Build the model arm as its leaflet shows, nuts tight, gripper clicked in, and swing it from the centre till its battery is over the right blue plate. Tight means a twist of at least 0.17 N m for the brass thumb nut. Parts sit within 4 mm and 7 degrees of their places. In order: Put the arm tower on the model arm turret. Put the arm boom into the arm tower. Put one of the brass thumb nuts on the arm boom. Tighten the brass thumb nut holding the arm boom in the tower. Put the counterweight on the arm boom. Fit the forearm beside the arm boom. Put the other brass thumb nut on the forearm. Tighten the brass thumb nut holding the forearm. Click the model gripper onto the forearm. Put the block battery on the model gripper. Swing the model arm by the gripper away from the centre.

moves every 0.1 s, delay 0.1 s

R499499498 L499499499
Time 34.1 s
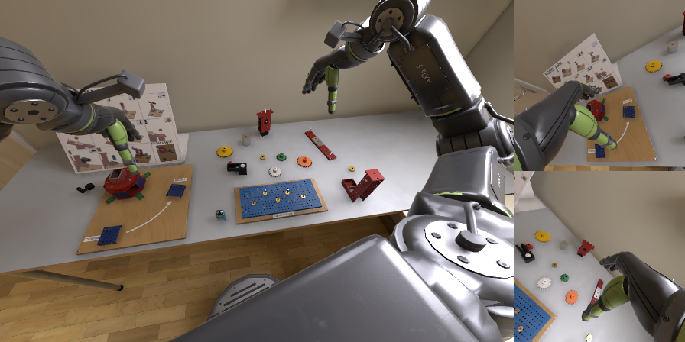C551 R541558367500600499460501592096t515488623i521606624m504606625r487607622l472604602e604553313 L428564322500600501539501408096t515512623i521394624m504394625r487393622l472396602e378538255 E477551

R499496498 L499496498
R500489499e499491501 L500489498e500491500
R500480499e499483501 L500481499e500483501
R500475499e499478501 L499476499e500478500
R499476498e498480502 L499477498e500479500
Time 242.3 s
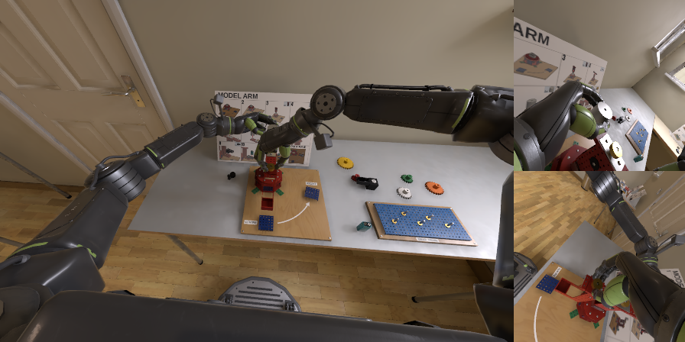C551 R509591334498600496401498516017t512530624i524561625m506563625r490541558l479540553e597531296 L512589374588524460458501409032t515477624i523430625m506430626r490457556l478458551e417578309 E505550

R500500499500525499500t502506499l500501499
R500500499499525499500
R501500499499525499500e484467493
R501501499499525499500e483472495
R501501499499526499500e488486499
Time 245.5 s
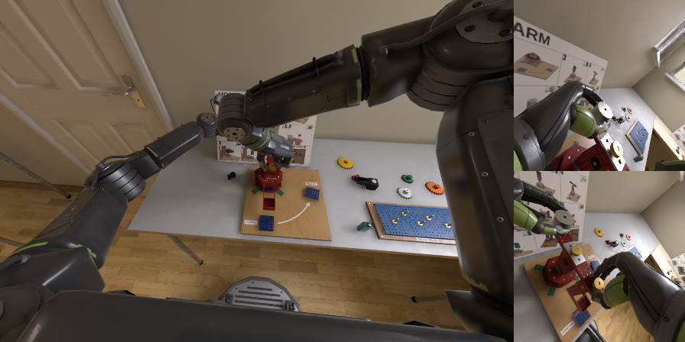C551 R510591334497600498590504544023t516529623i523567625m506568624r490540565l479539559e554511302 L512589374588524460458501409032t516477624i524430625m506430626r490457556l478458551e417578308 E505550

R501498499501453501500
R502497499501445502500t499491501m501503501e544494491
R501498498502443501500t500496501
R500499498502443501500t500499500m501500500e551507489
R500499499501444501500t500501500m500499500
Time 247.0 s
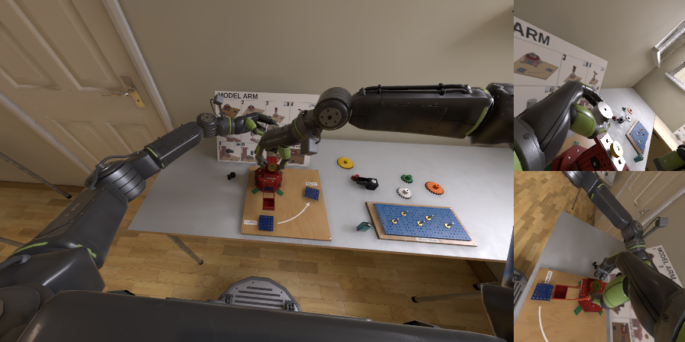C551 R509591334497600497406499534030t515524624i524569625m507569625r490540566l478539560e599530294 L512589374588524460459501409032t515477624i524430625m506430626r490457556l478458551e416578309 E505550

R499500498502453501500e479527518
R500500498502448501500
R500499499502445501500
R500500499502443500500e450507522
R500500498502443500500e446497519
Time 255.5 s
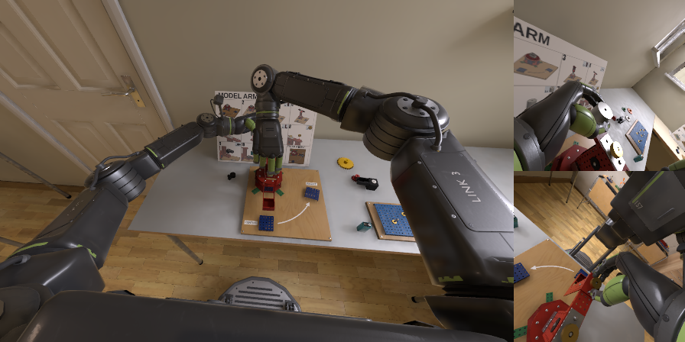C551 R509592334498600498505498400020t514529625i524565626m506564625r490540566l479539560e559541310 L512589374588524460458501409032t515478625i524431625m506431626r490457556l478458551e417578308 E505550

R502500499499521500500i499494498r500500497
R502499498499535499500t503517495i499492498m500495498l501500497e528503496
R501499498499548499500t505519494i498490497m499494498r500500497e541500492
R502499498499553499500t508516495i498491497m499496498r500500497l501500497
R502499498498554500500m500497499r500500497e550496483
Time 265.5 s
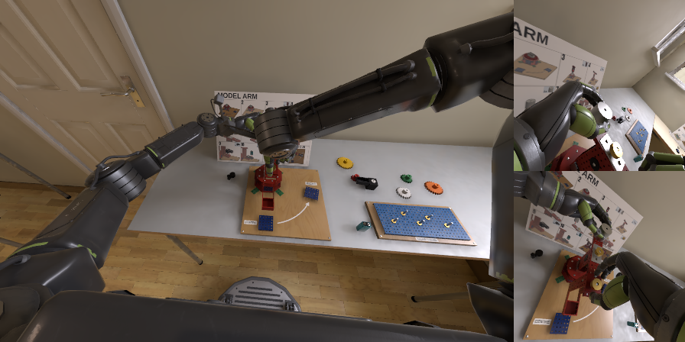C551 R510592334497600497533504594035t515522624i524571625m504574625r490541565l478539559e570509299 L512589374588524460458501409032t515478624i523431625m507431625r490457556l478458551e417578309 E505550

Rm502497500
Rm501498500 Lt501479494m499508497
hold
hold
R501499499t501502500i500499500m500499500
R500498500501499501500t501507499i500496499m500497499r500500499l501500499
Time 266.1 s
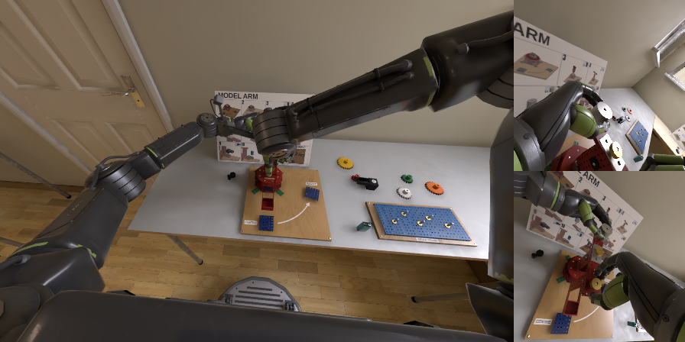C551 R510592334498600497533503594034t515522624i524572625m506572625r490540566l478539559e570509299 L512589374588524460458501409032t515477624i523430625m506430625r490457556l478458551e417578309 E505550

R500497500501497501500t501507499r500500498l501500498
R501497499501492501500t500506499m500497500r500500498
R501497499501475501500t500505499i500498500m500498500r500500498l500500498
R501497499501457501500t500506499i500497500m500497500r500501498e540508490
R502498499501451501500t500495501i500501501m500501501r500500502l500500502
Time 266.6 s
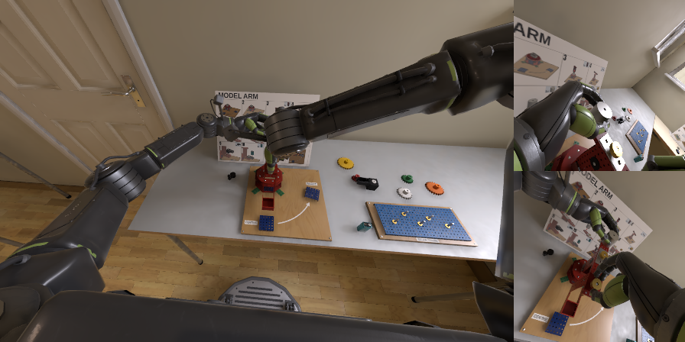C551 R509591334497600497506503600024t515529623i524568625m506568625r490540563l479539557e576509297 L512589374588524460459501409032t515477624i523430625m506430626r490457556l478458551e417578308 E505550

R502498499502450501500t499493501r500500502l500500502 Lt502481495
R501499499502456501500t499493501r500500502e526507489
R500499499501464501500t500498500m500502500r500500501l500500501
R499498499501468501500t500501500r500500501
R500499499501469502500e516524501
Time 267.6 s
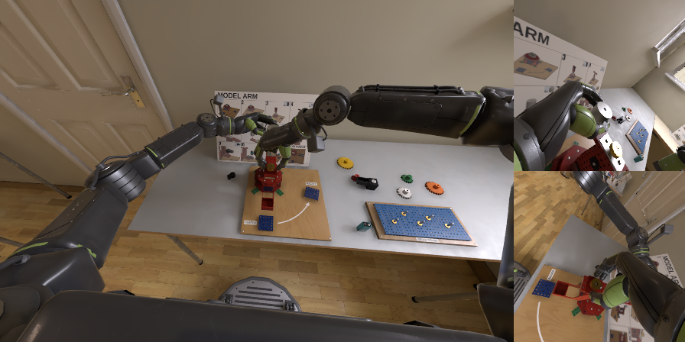C551 R509591334498600497402498522030t515524624i524569625m506570625r490540566l478539559e599530294 L512589374588524460458501409032t515477624i523430625m506430626r490457556l478458551e416578308 E505550

R499500498501455501500
R500500498501450501500e467519521
R500499498502448501500
R499499499502448501500
R500501499502448500500e449499518
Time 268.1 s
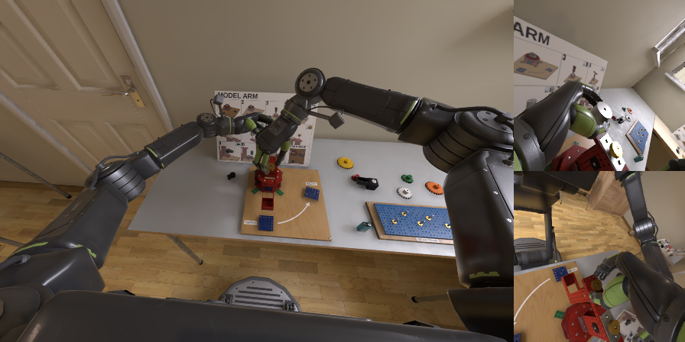C551 R509590333497600497423496437030t515524624i524569625m506570625r490540566l478539559e586543304 L512589374588524460458501409032t515477624i523430625m506430626r490457556l478458551e416578308 E505550

R500502498502450500500
R500501498502467500500
R501500499501488499500
hold
hold
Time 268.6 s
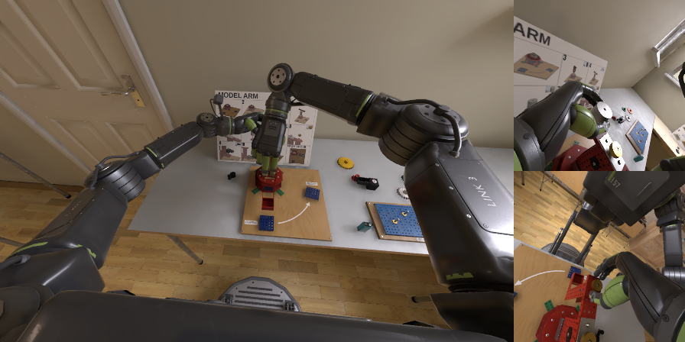C551 R509591333497600497470496405030t515524624i524569625m506570625r490540566l478539559e568544309 L512589374588524460458501409032t515477624i523430625m506430626r490457556l478458551e417578308 E505550

hold
R500500499t500505500i500495500m500495500e498497500
hold
Rt500505500i500495500m500495500
Rt499500500i500495500m500495500
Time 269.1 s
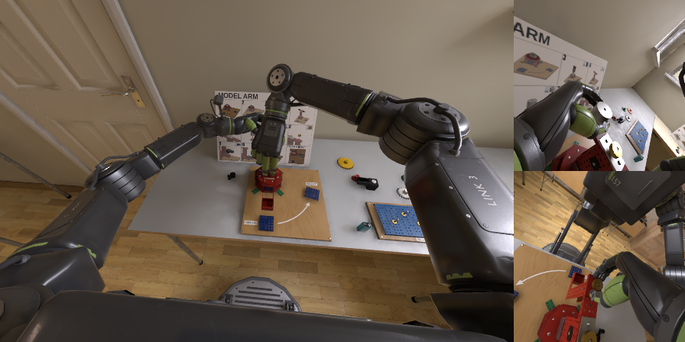C551 R509592334498600497470497405023t516527625i524565625m506565625r490540566l478539559e568543309 L512589374588524460458501409032t515477624i523430625m506430626r490457556l478458551e417578308 E505550

Ri500495500m500495500
Ri500495500m501500500
Rt500502500i500498500m500499500
Rt501514496i499495498m500494497r500500499l501500499
R501500499500503500500t502528490i498488495m499486494r500500497l501500497
R501500499500506500500t503539483i497482492m499481491
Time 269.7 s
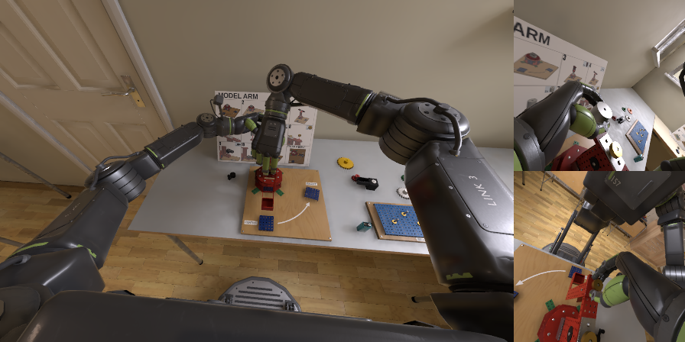C551 R509592334498600497470497405019t516527625i524560626m506563626r490540566l479539559e568543309 L512589374588524460458501409032t515477624i523430625m506430626r490457556l478458551e417578308 E505550

R501499499500511500500t503534485r500500497l501500497
R501498499500515500500t501527489i497488495m499484492r500500497l501500498
R501498498499518500500i497490496m499483492l500500498
R500499499499519500500r500500497l500500498e515500496
R500499499500519500500l500500498
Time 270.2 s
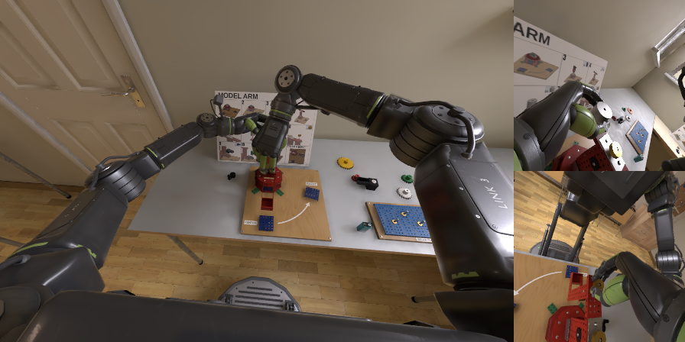C551 R509592333498600497449496414012t517533624i524556624m505562625r490540561l479539555e574544308 L512589374588524460458501409032t515477624i523430625m506430626r490457556l478458551e417578308 E505550

R500499499500518500500
R501499499500516500500t502530486i497487494m500481490r500501498l500501498
R501499500500514500500t502534484i496485494m500479489r500501498
R500499500500508500500t503537480i496484492m500477487e506496497
Rt503536481r500501499l500501499
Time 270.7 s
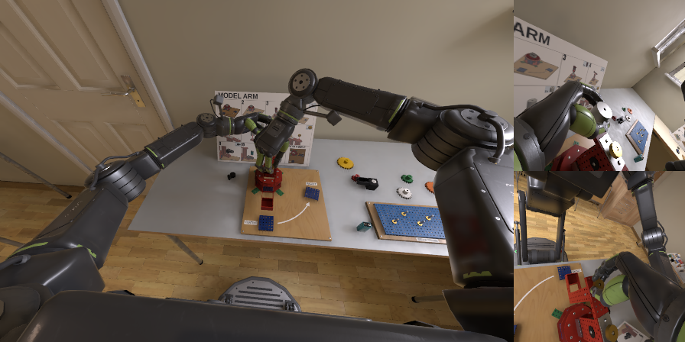C551 R509592333497600497425496434011t517533623i524556624m506563625r490541558l479540552e582543305 L512589374588524460459501409032t515477624i523430625m506430626r490457556l478458551e417578308 E505550

Rt503538480i497481492m499474487
Ri497481492l500501499
R501498500500501500500t500537481m501474487r499501499
R501499500500506500500i494486493
R500499500500511500500
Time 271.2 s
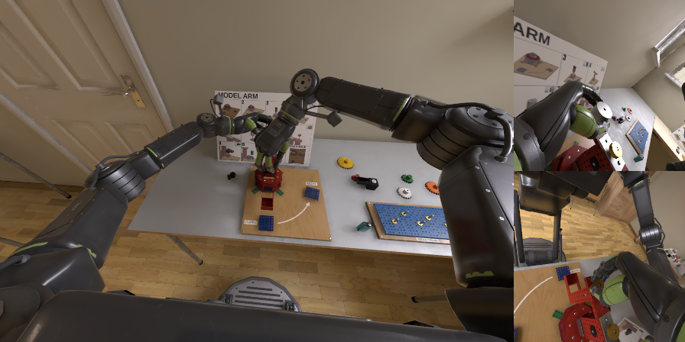C551 R509592333497600497423496437008t519534623i526553624m505562626r490542556l478542551e583542305 L512589374588524460458501409032t515477624i523430625m506430626r490457556l478458551e417578308 E505550

R500499500500512499500t500537480m500473485r500501500
R501499501501511499500
R500499502501507500500
hold
hold
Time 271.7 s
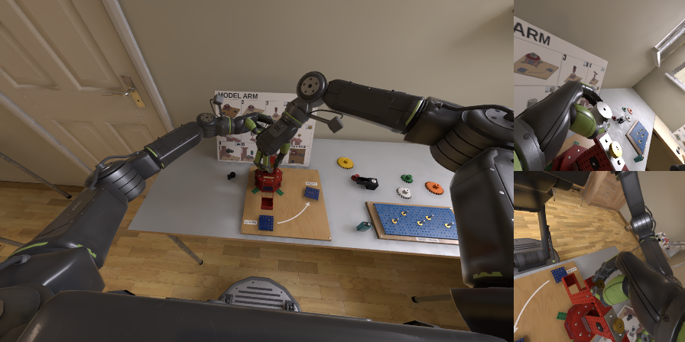C551 R509591333497600497413496451009t517534623i523554624m505563626r490543556l478542551e588542303 L512589375588524460459501409032t515476624i523430625m506430626r490457556l478458551e417578309 E505550

R500499502500506500500
R500499502500511499500
R501499502500513499500
R501500502501512500500t500537481m500472484
R500500502501507500500
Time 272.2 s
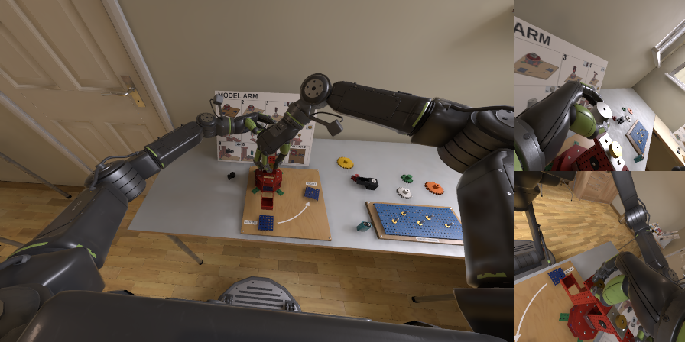C551 R509591333497600496407496464009t517534623i523554624m505563626r490543556l478542551e590541302 L512589375588524460459501409032t515476624i523430625m506430626r490457556l478458551e417578309 E505550

hold
hold
R501500502500506499500e502493498
R501500502500511499500
R501500502501513499500
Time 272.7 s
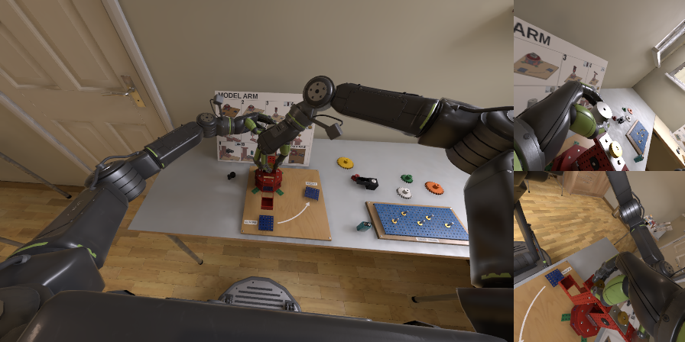C551 R509591333497600496404496473009t516534623i523554624m505563626r490543556l478542551e592540300 L512589375588524460459501409032t515476624i523430625m506430626r490457556l478458551e417578309 E505550

R501500503501512500500i498486494m500472483
R501500503500507500500
hold
Ri496489494m499471483
hold
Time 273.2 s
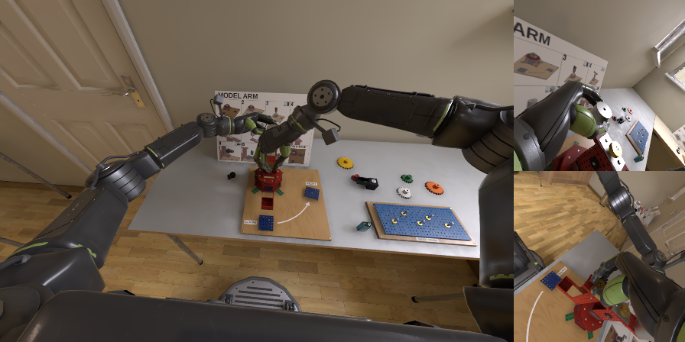C551 R509591333497600496401496488008t516534623i525552624m505563626r490543556l478542551e595538299 L512589375588524460459501409032t515476624i523430625m506430626r490457556l478458551e417578309 E505550

R501500502501501499500
R501500502501506499500 Lm500510496
R501500502500511500500
R502500502500512500500
R502500502500511499500
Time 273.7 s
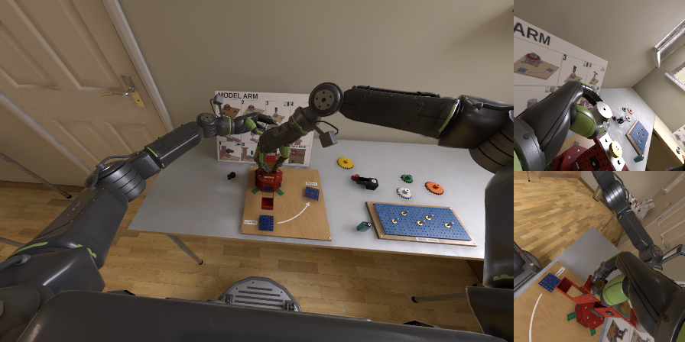C551 R509591333497600496400496499009t516534623i525552623m506563626r490543556l478542551e596536298 L512589375588524460459501409032t515476624i523430625m506430625r490457556l478458551e417578309 E505550

R501500502501507499500
hold
Ri496490495
hold
Rt500529487i497492497m498477488
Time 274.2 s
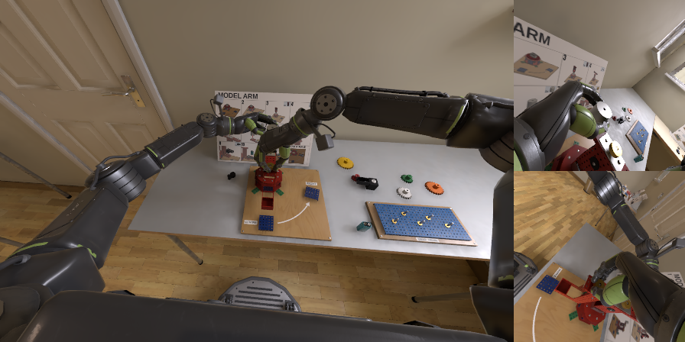C551 R509591333497600497400497507009t516534623i524553624m506563626r490543556l478542551e598535296 L512589375588524460459501409032t515476624i523430625m506430625r490457556l478458551e417578309 E505550

R502500503t500511497i500497499m500492497
R502500504500499499500t500499500i501500500m499500500
R502499504501497499500t501497500i501503500m496502500
R502499503501492499500t500495500i500504500m498503500
R501498502501474500500t499491500i501512500m499507499r500498503l500498504e487511510
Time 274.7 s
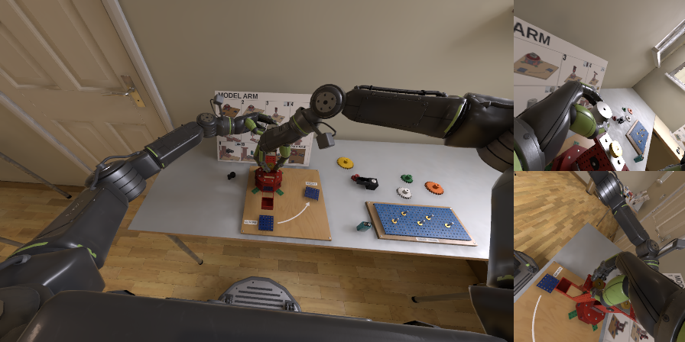C551 R509591334498600497400498504016t516531624i526557625m507567626r490543556l478542551e597535297 L512589375588524460459501409032t515476624i523430625m506430625r490457556l478458551e417578309 E505550

R501498500501456501500i498514500m499507499r500497504l500499503
R500498499501446501500t499496500i498513500m500503499r500498507l501498506
R499499497502443501500i497506501m500498500e452512523
R499500496502441501500t500501501i499499501r500500504l500500503
R500501496501444501500m500497500r500500502l500500502e445502517
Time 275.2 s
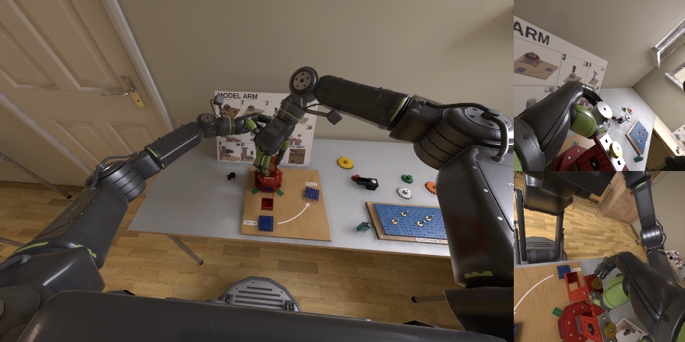C551 R509591334498600498432497426034t515523624i524573625m506571625r490540563l479539557e582543305 L512589374588524460458501409032t515477624i523430625m506430625r490457556l478458551e417578308 E505550

R500501497500463500500t500501500i500497500r500500502
R500499498500485500500
Rl501500501
hold
Ri500498500m500499500
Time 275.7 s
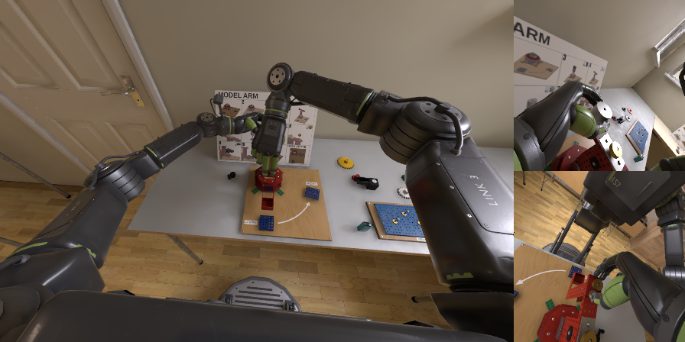C551 R509591334497600498471497404030t515524624i524569626m506569625r490540566l479539559e568542309 L512589374588524460458501409032t515476624i523430625m506430625r490457556l478458551e417578308 E505550

Rt500504500i500494500m500495500
R501499500500500499500
Rt500504500i500494500m500495500
R501499500t500504500i500494500m500495500
Rt500499500i500494500m500500499
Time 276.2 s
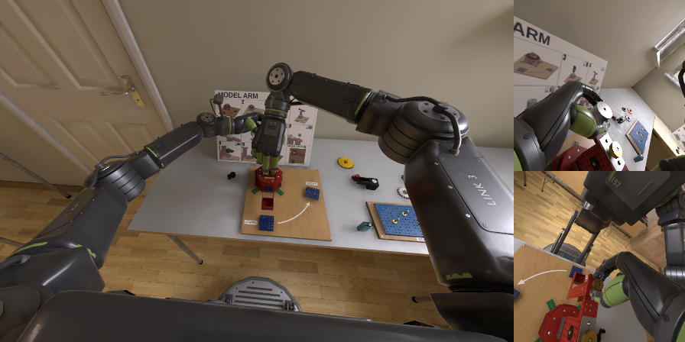C551 R510591334498600497471497404021t515528624i524563626m506565626r490540566l479539559e567542309 L512589374588524460458501409032t515476624i523430625m506430625r490457556l478458551e417578308 E505550

Rt499500500i500498499m500498499
Rt500512497i499494498m500493497r500500499l500500499
R501500499500501500500t502527490i497487494m499486494r500500497l500500498
R501500499500503500500t504540481i496480491m499479490l500500497
R501499499500505500500t504538480i496479490m499479489r500500497
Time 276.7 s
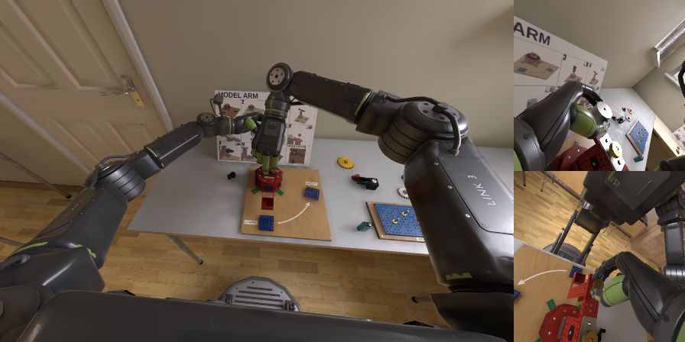C551 R510591334499600497470497405014t516532623i524559625m506563625r490540564l479539558e567542309 L512589374588524460459501409032t515476624i523430625m506430625r490457556l478458551e417578308 E505550

R500498499500509500500i496480491m499478489r500500497l501501498
R500498498500513500500i496483493m500477489l501501498
R500498498500517500500i497485494r500500497l501501498
R499498499500519501500t501532483i498482492m506477488l500500498e515498497
R499498499500519500500t498531484m506477488r500501497l500500498
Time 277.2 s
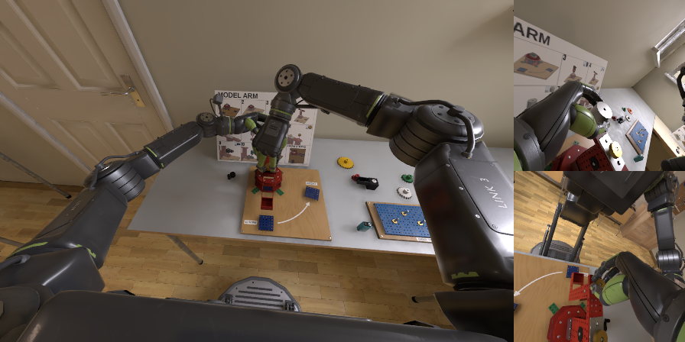C551 R510592334499600497449497414003t521540621i525553624m499562625r490540560l479540554e572543308 L512589374588524460458501409032t515477624i523430625m506430625r490457556l478458551e416578308 E505550

R500498498500519500500t495530484i494486494m505473486l500500498
R500498498500517500500i493489495m501474487r500501498l500501498
R500498498500515500500
R500499500500511500500
Rt497532482m501469483r500501499l500501499
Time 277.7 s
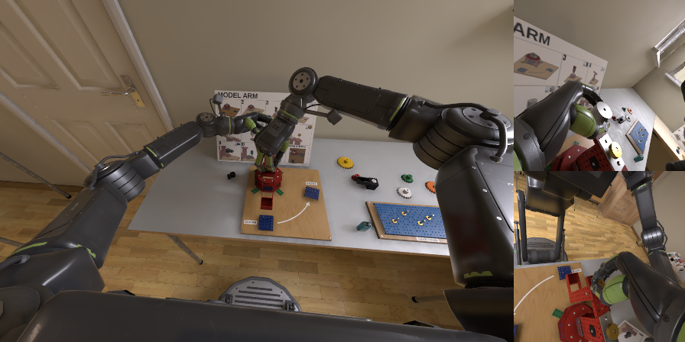C551 R509591334497600497425496434004t519539622i524549623m504566627r490541557l478541551e582543306 L511588374588524460459501409032t515477624i523430625m506430625r490457556l478458551e416578309 E505550

R499499500i496491495m501471484
hold
Rt498531484i497492496m501472485r499501499
Rt498515494i499496498m502485494 Lt503480495m499509497
R498499501501499499500t501500500i501500500m501499500r500499500
R498498501501497499500t501498500i501502500m500502500r501499501
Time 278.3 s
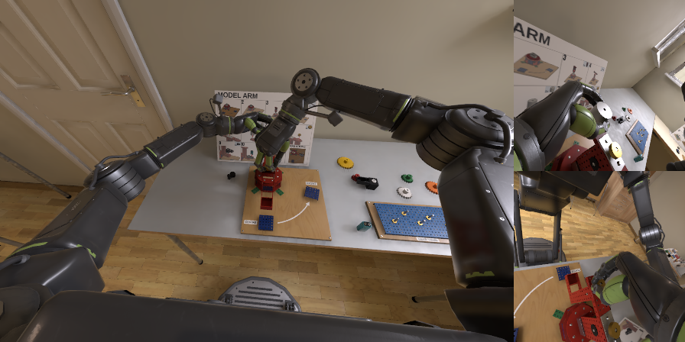C551 R509591334497600497423496436004t518538622i523549623m504567627r490543556l478542551e583543305 L511589374588524460459501409032t515477624i523430625m506430625r490457556l478458551e416578309 E505550

R498498501500495499500t501496500i501504500m500503500
R498498500500485500500t499489501i502515501m501507499r500499502l500499501e483499506
R498499499501470501500t497489501i500520501m501506498r499501504l500499503
R498500498501471501500t497492501i499520501m502503498r499499505l500498504
R499501498500485500500t498496501i497512501m502496499l501498506
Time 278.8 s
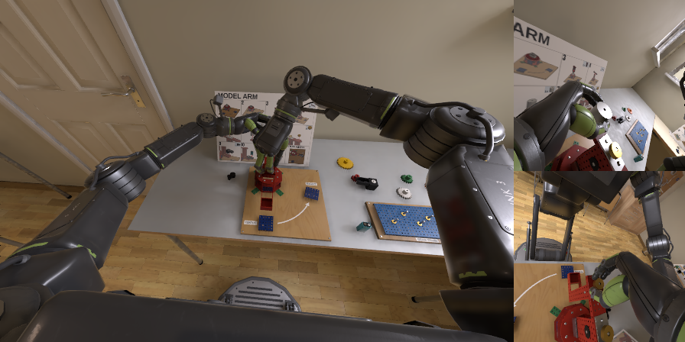C551 R509592334497600498440497420025t518529623i526563624m504574626r490541558l478541552e576543307 L512589374588524460458501409032t515477624i523430625m506430625r490457556l478458551e416578308 E505550

Rt499498501i499501501r500500502
Ri500496501m501496500r500500502l500500503
Rt499500500r500500502l500500502
Rt499505500i500496500m500495500r500499504
Ri500495500l501500501
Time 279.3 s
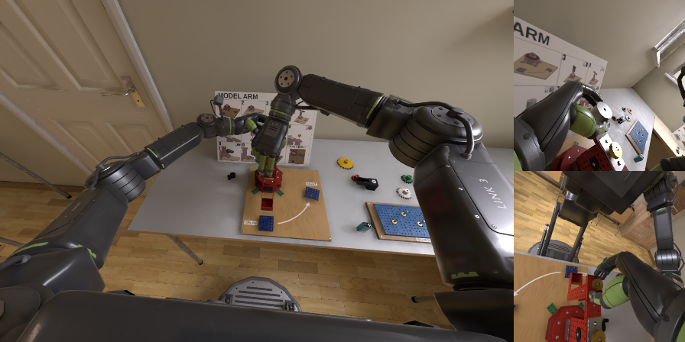C551 R509592334498600497451496413031t516524624i524570625m506570625r490541563l478539558e573544308 L512589374588524460458501409032t515477624i523430625m506430625r490457556l478458551e417578308 E505550

Rm500495500l501500501
Rt500504500i500496500m500495500
R501499499t500504500i500495500m500495500
Rt500499500i500495500m500500499
Ri500495500m500501499
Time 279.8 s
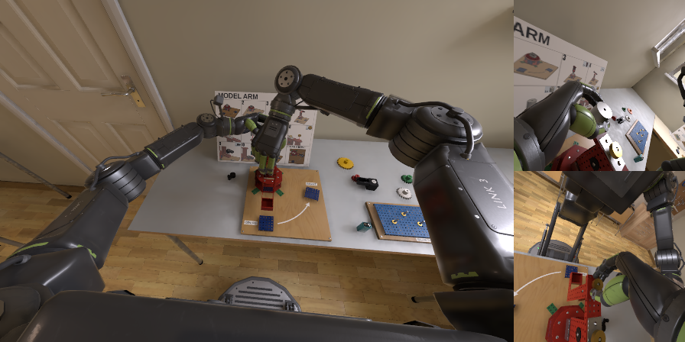C551 R509592334498600497451496413019t515530625i524564625m506564626r490540566l479539560e573544308 L512589374588524460458501409032t515477624i523430625m506430625r490457556l478458551e417578308 E505550

Rt500505499i499498500m500497499
R501499499500501499500t502522493i498491496m499489496r500501498l500500498
R501499499500503499500t503533487i497485494m499484494r500500497
R500499499500507500500i498485494m499484493r500500497l501500497
R500498499500510500500r500500497e508496497
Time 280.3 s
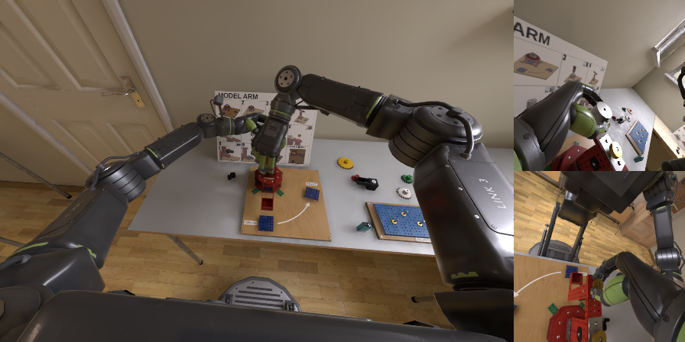C551 R509592334499600497450497414015t515532624i523560625m506563625r490540565l479539558e573544308 L512589374588524460459501409032t515477624i523430625m506430625r490457556l478458551e417578308 E505550

R501498498500513500500r500500497l501501497
R501499498500515500500r500500497
R501499499500516500500i497487495m500484493r500500497l500500498
R500499499500516500500r500500497l500500498
R500499499500514500500
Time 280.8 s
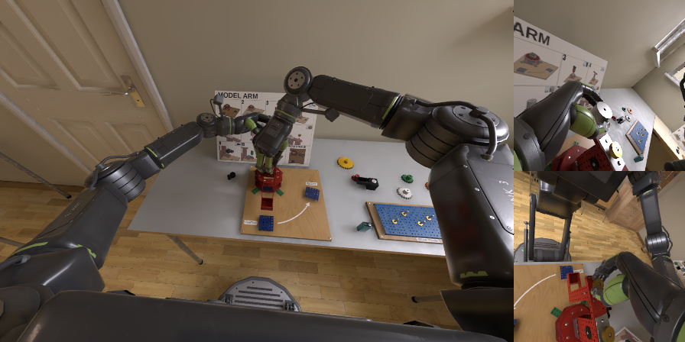C551 R509592334498600497430497429014t515533624i524559625m506563625r490540560l479540554e580542306 L512589374588524460458501409032t515477624i523430625m506430625r490457556l478458551e417578308 E505550

R501499499500513500500r500501498l500501498
R501499499500510500500
R501499499500505500500t505531486i497486495m498482492r500501498
Rt505529487i497487495m498483492r500501499l500501499
hold
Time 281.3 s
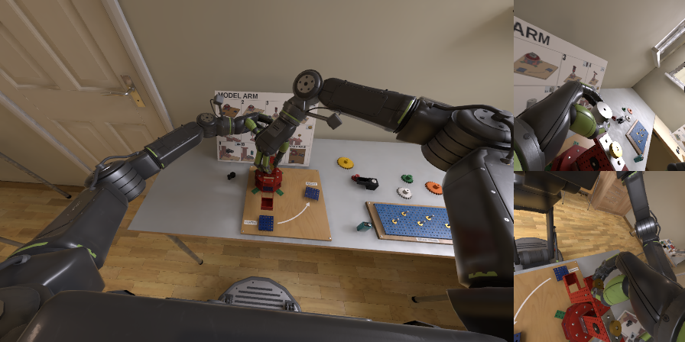C551 R509592334498600497417497444014t514533624i524560625m507564625r490541557l479541552e585542304 L512589374588524460459501409032t515477624i523430625m506430625r490457556l478458551e417578308 E505550

Rt504531487i497485494m500482492r499501499
R500499499500501500500t504536482i497482492m500479490r499501499
R500499500500504500500t505539479i497480491m500477488r500501499e501495499
R500499500500507500500t504538480m499478489r500501499e505496497
R500499500501508500500i497481492
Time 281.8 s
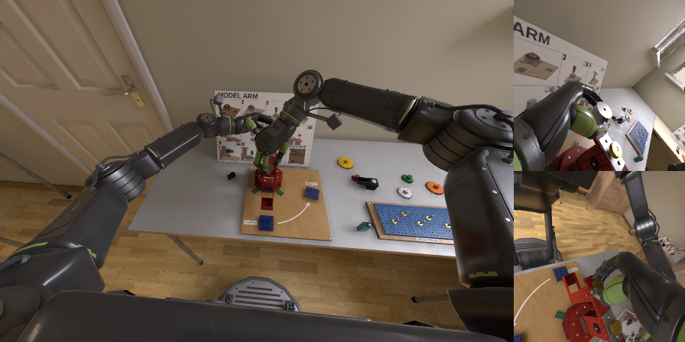C551 R509592334498600497416497446013t516533624i523560625m504563625r490542556l478542551e585541304 L512589374588524460459501409032t515477624i523430625m506430625r490457556l478458551e417578308 E505550

R500498501501506500500t499534481i497483492m506478488
R500498501500503500500t496531483m506478488
Rt494531483
hold
hold
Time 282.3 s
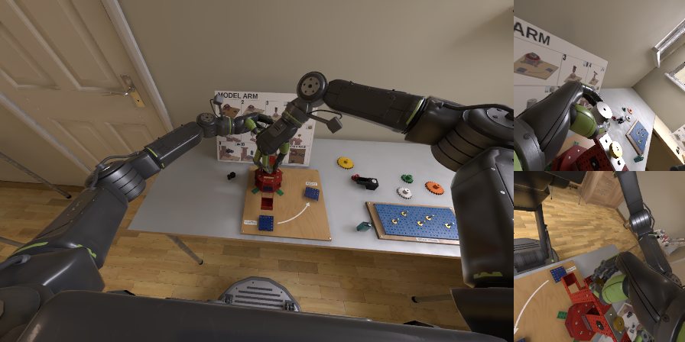C551 R509592334498600497411497454006t523538623i526557624m503562625r490543556l478542551e588541303 L512589374588524460458501409032t515477624i523430625m506430625r490457556l478458551e417578308 E505550

R500499499501504500500t492533482i494485493m502477487
R500498500500507500500
R500498500500507500500t491533482m502476486
R500499501501507500500
Rt493532482m502474485
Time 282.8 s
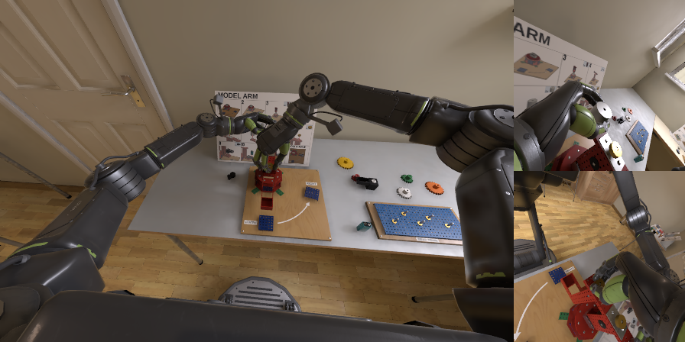C551 R509592333498600497408497460008t520538623i522558624m502564625r490543556l478542551e589541302 L512589374588524460459501409032t515477624i523430625m506430625r490457556l478458551e416578309 E505550

R499499502500502500500
R499499502
Lt502481495
R499499503501501500500t498534482i499489495
R499499504501504500500i499492496m498472485
